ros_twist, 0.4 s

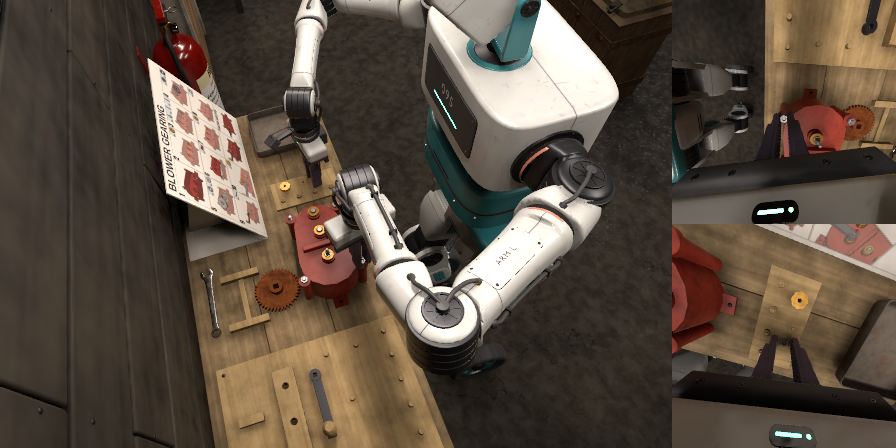R 377 -201 842, 0 0 -100, 19 -98 0, 25. L 341 100 920, 0 1 -100, 97 23 0, 12. Base. Camera 459 559 1824, -8 -52 -85, -96 27 -7

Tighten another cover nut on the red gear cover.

right_twist: {linear: {x: -0.001, y: 0.000, z: -0.001}, angular: {x: 0.00, y: 0.00, z: 0.00}}
right_gripper: {position: 0.000}
left_twist: {linear: {x: 0.000, y: 0.000, z: 0.000}, angular: {x: 0.00, y: 0.00, z: 0.00}}
left_gripper: {position: 0.027}
cmd_vel: {linear: {x: 0.000, y: 0.000}, angular: {z: 0.000}}
